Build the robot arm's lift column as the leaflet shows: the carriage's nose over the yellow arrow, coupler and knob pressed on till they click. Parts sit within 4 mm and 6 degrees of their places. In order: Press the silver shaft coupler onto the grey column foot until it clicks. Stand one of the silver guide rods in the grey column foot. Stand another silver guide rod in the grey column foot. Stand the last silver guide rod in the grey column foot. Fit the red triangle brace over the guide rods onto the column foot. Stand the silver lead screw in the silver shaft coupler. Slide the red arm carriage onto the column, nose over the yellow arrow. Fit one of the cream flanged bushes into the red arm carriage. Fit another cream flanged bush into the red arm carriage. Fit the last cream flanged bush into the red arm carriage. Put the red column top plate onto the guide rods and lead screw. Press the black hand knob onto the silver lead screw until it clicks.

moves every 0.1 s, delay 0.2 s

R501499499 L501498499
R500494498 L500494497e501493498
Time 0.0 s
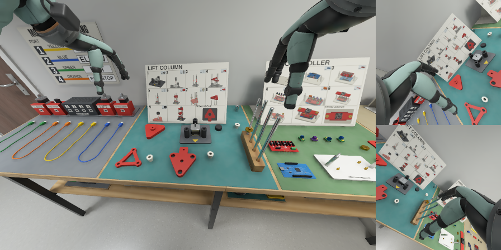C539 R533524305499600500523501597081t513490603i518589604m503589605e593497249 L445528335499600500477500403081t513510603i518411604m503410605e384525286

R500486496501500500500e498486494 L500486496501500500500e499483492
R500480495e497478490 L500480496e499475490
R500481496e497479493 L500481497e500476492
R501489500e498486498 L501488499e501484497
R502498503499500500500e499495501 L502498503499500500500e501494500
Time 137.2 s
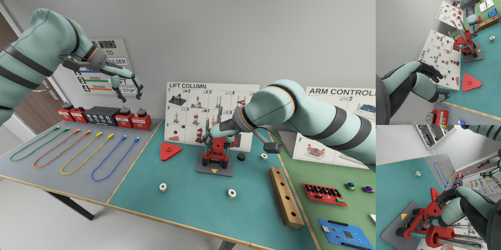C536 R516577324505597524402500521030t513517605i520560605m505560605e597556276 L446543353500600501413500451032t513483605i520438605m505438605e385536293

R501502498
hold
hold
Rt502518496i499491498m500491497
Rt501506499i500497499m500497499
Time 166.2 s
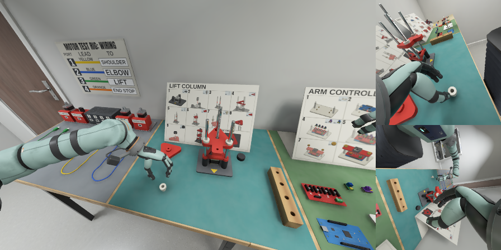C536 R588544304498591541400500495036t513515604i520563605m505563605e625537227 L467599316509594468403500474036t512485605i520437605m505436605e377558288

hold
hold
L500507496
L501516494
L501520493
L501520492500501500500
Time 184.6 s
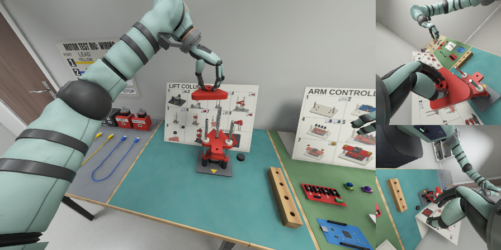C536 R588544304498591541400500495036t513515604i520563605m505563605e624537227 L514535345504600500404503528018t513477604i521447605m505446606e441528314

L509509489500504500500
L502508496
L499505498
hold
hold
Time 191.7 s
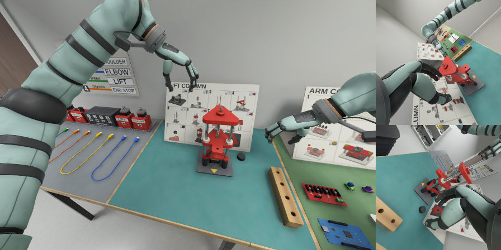C536 R562577328502599513404498528045t513510604i520568605m505568605e616552255 L484533345502600507400502501046t513490604i520432606m505431606e410530309

R473532524493510502500 L452507508499483501500
R476530522494509501500 L454510508500484501500
R483527516496507501500 L457511507500486501500
R490523509497504501500 L462511506500487501500
R496517504 L469509505500489501500
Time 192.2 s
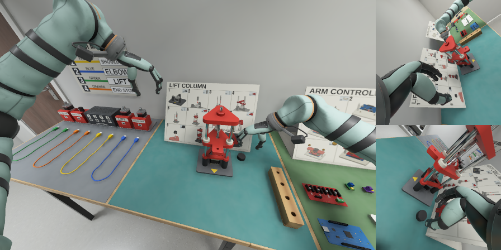C537 R549595341501600499410501544045t513510604i520568605m505568605e605561268 L458539350500600506405502470046t513490604i520432606m505431606e391532298

R500511501 L477506503500491501500
L485504502500494501500
L491502501500497501500
R500499499 L496500500
hold
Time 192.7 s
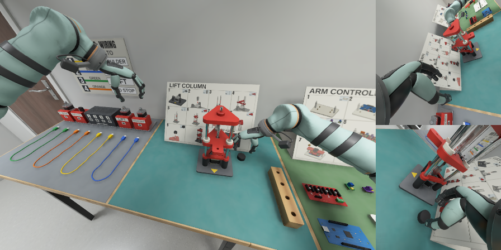C536 R548601342500600498411501546045t513510604i520568605m505568605e603564270 L446543353498600506410501456046t513490604i520432606m505431606e384533292

hold
hold
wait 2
R501498498 L502498498
hold
hold
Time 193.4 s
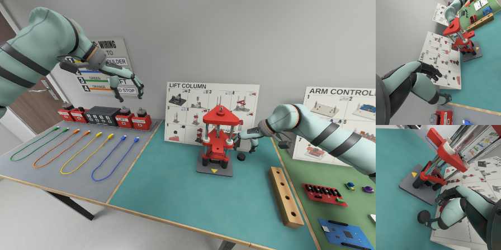C536 R548601342500600498411501546045t513510604i520568605m505568605e604564270 L446543353497600506410500456046t513490604i520432606m505431606e384533292

L501498498
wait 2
R502505499
R503513500501501500500
R503518500
R502520499
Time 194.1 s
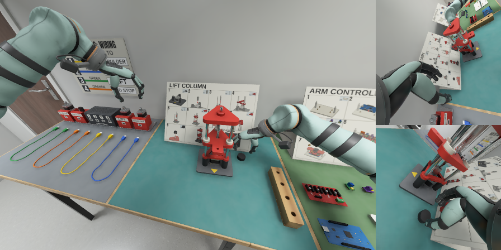C536 R548603342500600499411501546045t513510604i520568605m505568605e604566269 L446543353497600506410500456046t513490604i520432606m505431606e384533292

R501516499
R501510499
R500504498
R500500498
hold
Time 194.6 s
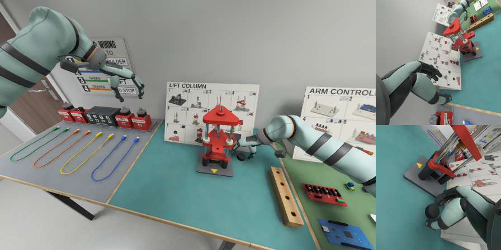C537 R549612343500600499411500546045t513510604i520568605m505568605e603570268 L446543353497600506410500456046t513490604i520432606m505431606e384533292

hold
Rt500503500i500498500m500498500
Rt500506500i500495500m500495500
hold
Rt500505500i500496500m500495500
Rt500504500i500496500m500495500
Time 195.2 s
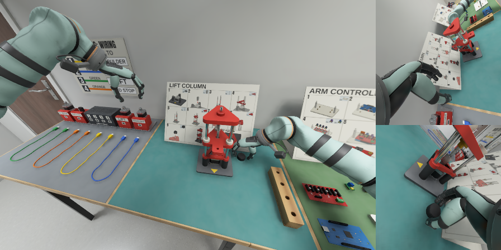C536 R549612343500600499411501546037t513514604i520564605m505564605e603570268 L446543353497600506410500456046t513490604i520432606m505431606e384533292

Rt500504500i500496500m500495500
Rt500504500i500496500m500495500
Rt500499500i500496501m501500500
Rt500502499i500501500m500499499
Rt500508498i500499499m500496498
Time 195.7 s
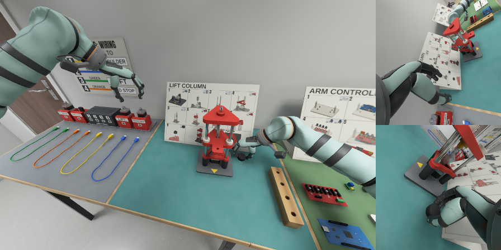C536 R549612343500600499411500546030t513517605i520560605m505560606e603570268 L446543353497600506410500456046t513490604i520432606m505431606e384533292

Rt501514497i499496499m500494498
Rt501514497i499494499m500493498
hold
Rm500492498
hold
hold
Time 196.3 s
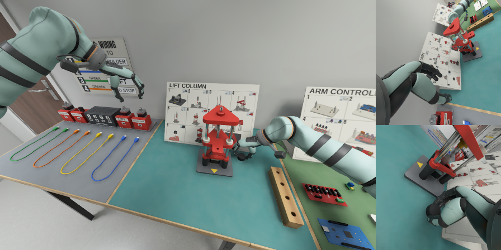C536 R549612343500600499411500546028t513519604i520560605m505559605e603570268 L446543353497600506410500456046t513490604i520432606m505431606e384533292

R500488499
R500476499
R498463498
R496453497
R495448497
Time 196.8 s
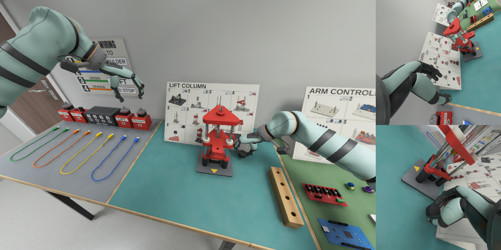C537 R549603343500600499411500546028t513519604i520559605m506559605e604565269 L446543353497600506410500456046t513490604i520432606m505431606e384533292

R495446498
R494445498
R494446498
R494446498
R493446498
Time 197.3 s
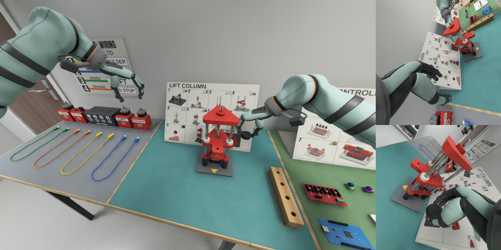C537 R546573342500600499411501546028t513519604i520559605m506559605e602549272 L446543353497600506410500456046t513490604i520432606m505431606e384533292

R491447497
R489448497
R482450496
R474455494
R464471493
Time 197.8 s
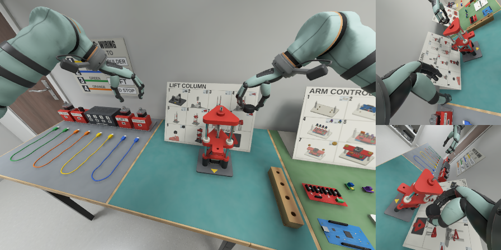C536 R539545341500600499411501546028t513519604i520559605m506559605e594532275 L446543353497600506410500456046t513490604i520432606m505431606e384533292

R459487492
R465499493
R475506495
R487509497
R496508498
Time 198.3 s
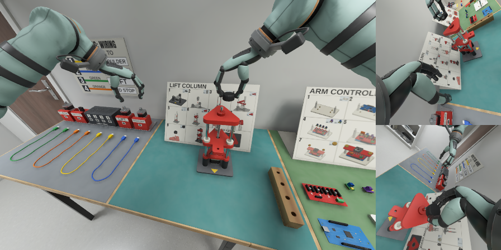C537 R520539338501600499411501546028t513519604i520559605m506559605e584528280 L446543353497600506410500456046t513490604i520432606m505431606e385533292

R500504498
L501498498500499500500
hold
L500499499500500500500
hold
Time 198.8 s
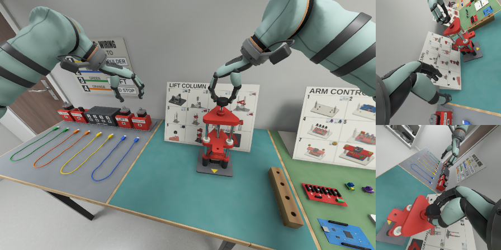C537 R519541338500600499411501546028t513519604i520559605m506559605e584529280 L446543353497600506411500455046t513490604i520432606m505431606e384533292

hold
L501498498
hold
R501500498502500500500
R501502497504500499500
R501504497503500498500
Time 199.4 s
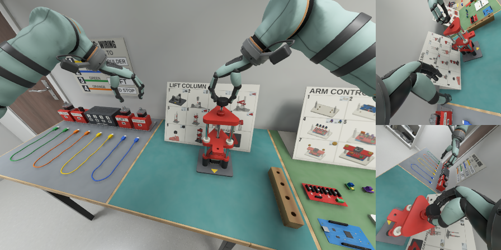C537 R519541338500600500411500546028t513519604i520559605m506559605e585530280 L446543353497600506410500455046t513490604i520432606m505431606e384533292

R500504498
R500504499
R501504499
R501504498
R501504498
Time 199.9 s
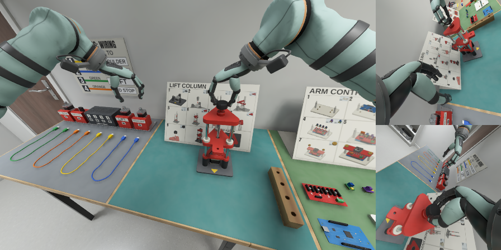C537 R519544338502600503411501546028t513519604i520559605m506559605e586531280 L446543353497600506410500455046t513490604i520432606m505431606e384533292

R501505498
R501504498
hold
R501501499
hold
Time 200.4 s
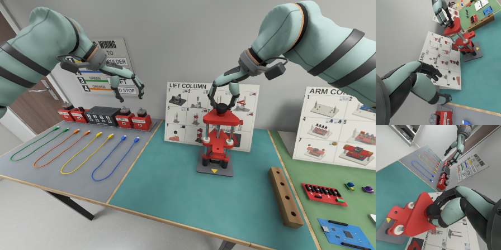C536 R519547338502600503411500546027t513519604i520559605m506559605e587533280 L446543353497600506410500455046t513490604i520432606m505431606e384533292

hold
R501499499
hold
hold
hold
R501499498
hold
R501499499
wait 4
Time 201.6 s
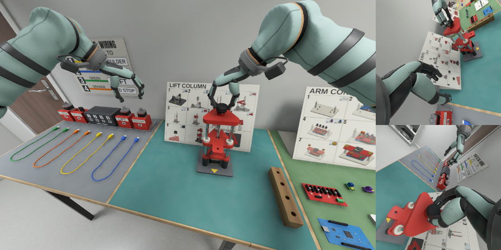C536 R519547338502600503411500546029t513518604i520559605m505559605e587533280 L446543353497600506410500455046t513490604i520432606m505431606e384533292

hold
hold
hold
Rt501507499i500497499m499496499
Rt500501500i500499500m500499500
Rt500499500i500501500m500501500
Rt500499500i500502500m501502500
Rt500499500i500503500m500502500
Rt500498500i500503500m500503500
Rt500493500i500507500m500508500
R501498498t500493500i500507500
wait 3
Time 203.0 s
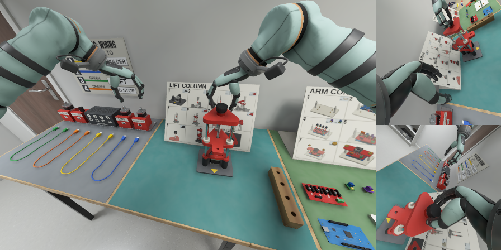C537 R519547338502600503411501546044t513511604i520568605m506568605e587532280 L446543353497600506410500455046t513490604i520432606m505431606e384533292

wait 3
R501491499
R502484498
R509478492
R519474484
R529478476
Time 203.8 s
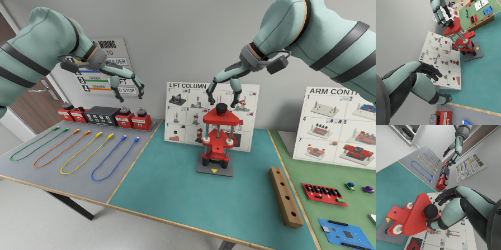C537 R520542338502600503411501546047t513510604i520569605m506569605e587529279 L446543353497600506410500455046t513490604i520432606m505431606e384533292

R535484472
R535488472
R531490474
R525492479
R519493483
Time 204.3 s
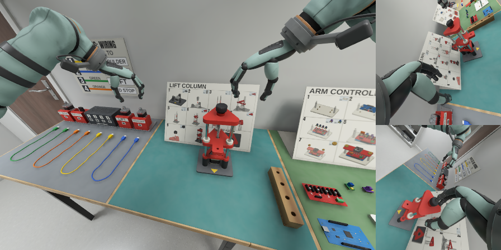C536 R536533325502600504411500546047t513510604i520569605m506569605e601527268 L446543353497600506410500455046t513490604i520432606m505431606e384533292

R513495488
R509497493
R504498496500500500500
hold
hold
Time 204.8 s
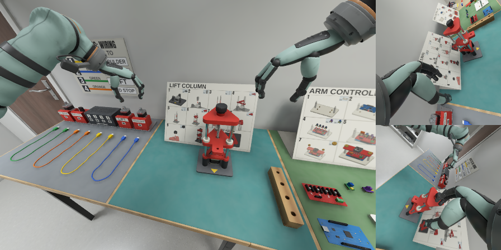C536 R544531319502600503411500546047t513510604i520569605m506569605e606526262 L446543353497600506410500455046t513490604i520432606m505431606e384533292

hold
hold
hold
hold
hold
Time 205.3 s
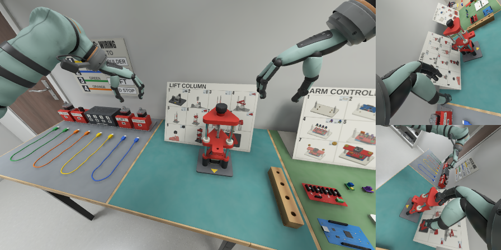C536 R544531318502600503411500546047t513510604i520569605m506569605e606526262 L446543353497600506410500455046t513490604i520432606m505431606e384533292

hold
hold
hold
hold
hold
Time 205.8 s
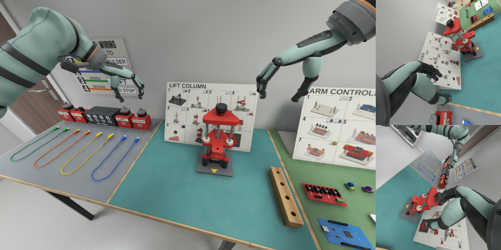C536 R544531318502600503411500546047t513510604i520569605m506569605e606526262 L446543353497600506410500455046t513490604i520432606m505431606e384533292

done
